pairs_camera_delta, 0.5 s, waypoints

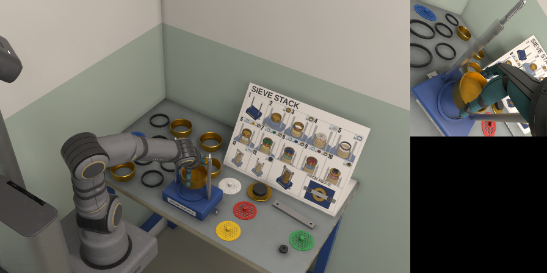R -35 117 1542, -1 76 65, 37 -61 71, 80, tips 12 -9 104, 18 84 105, 3 84 105. Base. Camera 1207, 1 -76 -65

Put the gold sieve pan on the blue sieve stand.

position x=-6 y=+25 z=+11 rotation rx=-0.1 ry=-1.1 rz=-0.6 grip=-15 thumb thumb_x=+1 thumb_y=+23 thumb_z=+4 index index_x=-1 index_y=-15 index_z=+2 middle middle_x=+0 middle_y=-6 middle_z=+0 | base forward=+0 left=+0 turn_left=+0.0
